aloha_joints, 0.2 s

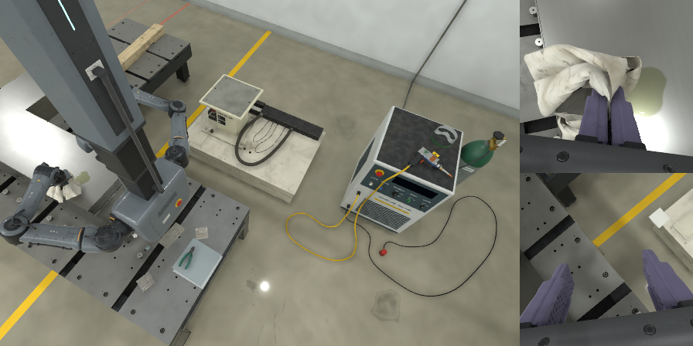R joints 86 59 -71 83 -84 -30 -42, 626 -482 544, 46 -27 -85, -50 -86 0, 75. L joints 106 31 -104 100 -61 -11 -42, 606 87 529, 50 -19 -85, -36 -93 0, 7. Torso joints 417. Base. Camera -654 328 1944, 19 -49 -85, -89 -46 6
[1.851, 0.536, -1.814, 1.741, -1.057, -0.199, -0.740, 0.08, 1.493, 1.025, -1.243, 1.442, -1.460, -0.516, -0.734, 0.80, 0.417, 0.000, 0.000, 0.000]

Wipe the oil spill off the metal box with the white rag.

[1.777, 0.494, -1.837, 1.709, -0.999, -0.264, -0.753, 0.04, 1.493, 1.025, -1.243, 1.442, -1.459, -0.516, -0.734, 0.80, 0.417, 0.000, 0.000, 0.000]
